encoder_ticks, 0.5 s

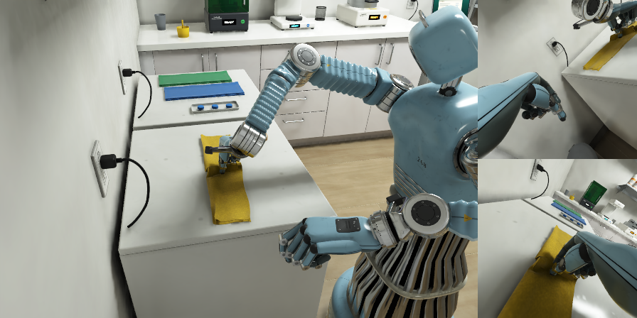R joints 121 37 -114 75 89 -100 152, 640 -186 16, 18 0 -98, -4 -100 -1, 0, tips 18 75 127, 19 91 126, 7 70 78, -9 62 64, -21 61 55. L joints 70 110 -62 132 55 -26 54, 548 242 64, 16 -5 -99, -92 34 -17, 8, tips 17 -66 127, 16 -112 128, 6 -70 81, -9 -63 72, -20 -61 63. Torso joints 239. Camera 766 667 600, -17 -82 -54, -98 20 0
3420,2465,750,2905,3058,910,3781,0,18,75,127,19,91,126,7,70,78,-9,62,64,-21,61,55,2848,3295,1345,3548,2677,1754,2661,8,17,-66,127,16,-112,128,6,-70,81,-9,-63,72,-20,-61,63,239

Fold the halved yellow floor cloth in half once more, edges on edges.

3529,2464,732,2871,3126,859,3701,0,18,92,121,22,75,120,7,69,74,-10,63,59,-21,63,50,2852,3301,1347,3551,2686,1754,2656,7,17,-67,127,16,-112,127,7,-69,81,-10,-63,72,-20,-61,62,237
